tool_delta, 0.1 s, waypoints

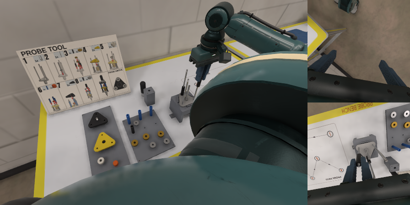R 180 347 435, 0 100 0, -90 0 -43, 13. L -431 386 -155, 0 100 0, -48 1 -88, 110. Base. Head -45 49. Camera 1369, 0 75 66, 100 0 0

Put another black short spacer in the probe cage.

R500500508500499501487 L500500500500500501500 B501500500 E502499
